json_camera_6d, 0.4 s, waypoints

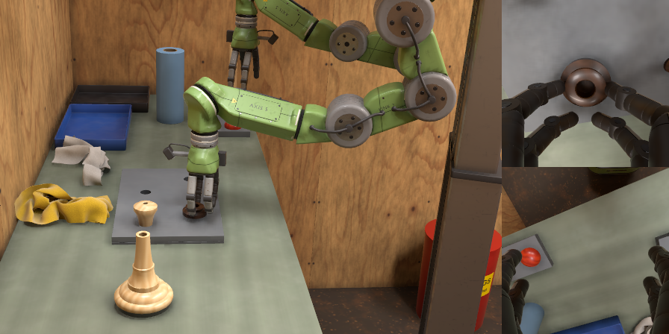R -19 -244 1960, -4 92 38, -24 36 -90, 126, tips 18 -74 147, 18 74 147, -18 74 147, -18 -74 147. L -109 87 1592, -5 92 38, 12 -37 92, 38, tips 18 26 146, 18 -28 147, -18 -15 143, -18 15 144. Base. Camera 735, 4 -92 -38
{"right": {"position": [-0.019, -0.244, 1.960], "rotation": [0.969, 0.131, -0.208, -0.242, 0.358, -0.902], "gripper": 0.126, "thumb": [0.018, -0.074, 0.147], "index": [0.018, 0.074, 0.147], "middle": [-0.018, 0.074, 0.147], "ring": [-0.018, -0.074, 0.147]}, "left": {"position": [-0.109, 0.087, 1.592], "rotation": [-0.992, -0.086, 0.091, 0.117, -0.374, 0.920], "gripper": 0.038, "thumb": [0.018, 0.026, 0.146], "index": [0.018, -0.028, 0.147], "middle": [-0.018, -0.015, 0.143], "ring": [-0.018, 0.015, 0.144]}, "base": [0.000, 0.000, 0.000]}

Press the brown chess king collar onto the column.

{"right": {"position": [-0.019, -0.244, 1.959], "rotation": [0.969, 0.132, -0.208, -0.242, 0.358, -0.902], "gripper": 0.126, "thumb": [0.018, -0.074, 0.147], "index": [0.018, 0.074, 0.147], "middle": [-0.018, 0.074, 0.147], "ring": [-0.018, -0.074, 0.147]}, "left": {"position": [-0.108, 0.085, 1.591], "rotation": [-0.992, -0.082, 0.091, 0.115, -0.367, 0.923], "gripper": 0.024, "thumb": [0.018, 0.019, 0.145], "index": [0.018, -0.016, 0.145], "middle": [-0.018, -0.017, 0.145], "ring": [-0.018, 0.017, 0.145]}, "base": [0.000, 0.000, 0.000]}
